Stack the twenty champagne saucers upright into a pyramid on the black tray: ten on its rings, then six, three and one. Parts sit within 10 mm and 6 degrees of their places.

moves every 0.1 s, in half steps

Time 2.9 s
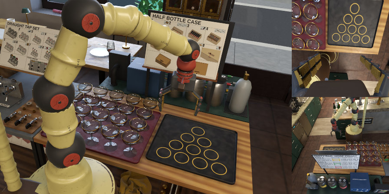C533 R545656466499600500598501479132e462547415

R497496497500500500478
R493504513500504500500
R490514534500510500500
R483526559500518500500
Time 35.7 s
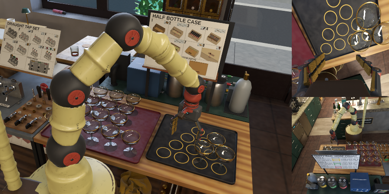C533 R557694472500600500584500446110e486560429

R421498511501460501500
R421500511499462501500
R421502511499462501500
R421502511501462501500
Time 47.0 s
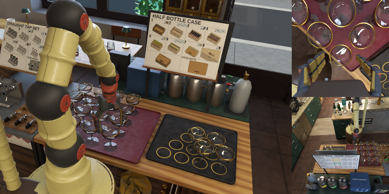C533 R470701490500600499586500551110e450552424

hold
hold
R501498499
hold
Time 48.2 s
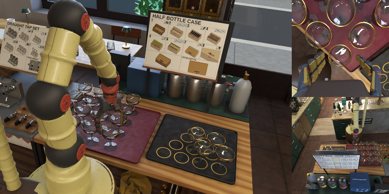C533 R470703490500600499586500551110e450553425

R501526496
R503516497500500500479
R500508497
R500504497
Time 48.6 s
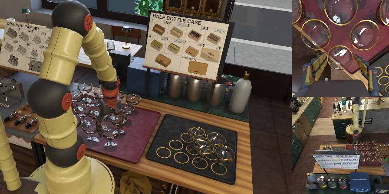C533 R470706490500600499586501551099e452554429

hold
hold
R501498499501500501494
hold
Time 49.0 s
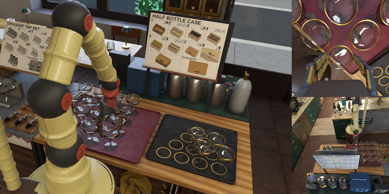C533 R470707490499600499586501551089e452554429

hold
hold
hold
hold
R512480487500504500500
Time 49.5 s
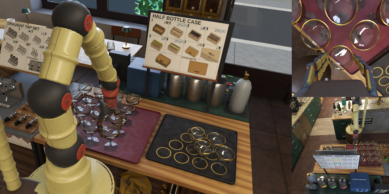C533 R471707489500600499586501551089e452554429

R528460476500508500500
R547450473500512500500
R562452478500514500500
R579464492499514499500
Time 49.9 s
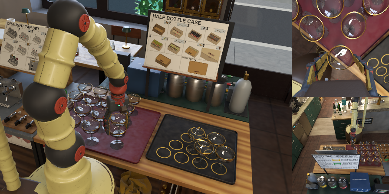C533 R481697485498600500590501543089e452551421

R592474507499516499500
R603484522499518499500
R607488535500518497500
R609492542500518497500
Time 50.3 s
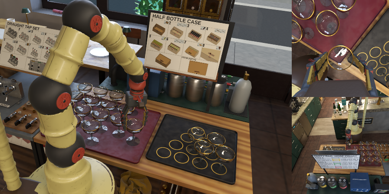C533 R502695491498600499595502531089e459553427

R606494545500520497500
R603498548500520497500
R604498550501518496500
R604500553501518496500
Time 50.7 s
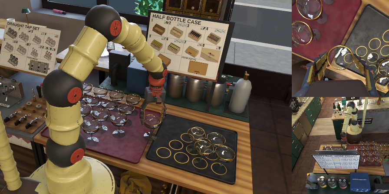C533 R521695500498600499598502519089e472558438

R602500552500520497500
R602500552501520499500
R602500552503520497500
R603502548503520497500
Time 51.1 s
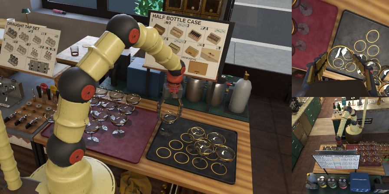C533 R546696513498600499600502503089e485566448

R603502545500518497500
R605502540500518497500
R606502536503518497500
R604504526503518497500
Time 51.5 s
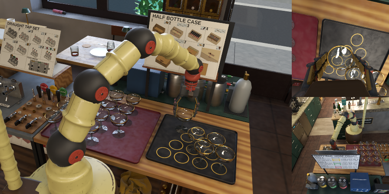C533 R569698522498600499599502490089e499578457

R601504512503518497500
R593506494500518497500
R587504477500518497500
R574506459500516497500
